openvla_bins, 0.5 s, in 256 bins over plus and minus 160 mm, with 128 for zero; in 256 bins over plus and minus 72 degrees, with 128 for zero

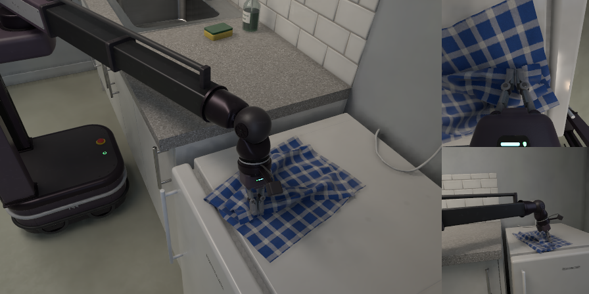R 78 134 755, 8 91 41, -93 22 -30, 2. Camera 1473, 3 -75 -66

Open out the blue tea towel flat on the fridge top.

131 126 122 120 130 124 0
